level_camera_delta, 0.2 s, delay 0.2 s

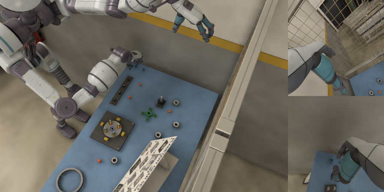R -75 1406 1158, 0 100 1, 73 0 68, 17, tips 24 32 133, 25 84 136, 9 55 92. L 188 790 821, 15 98 10, -90 10 42, 119, tips 21 14 152, 30 -130 154, 6 -130 154. Camera 1458, -1 84 54, 100 1 0

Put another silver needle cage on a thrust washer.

R507514520500496499501t500500500i500500500m500500500 L500499499500500500500
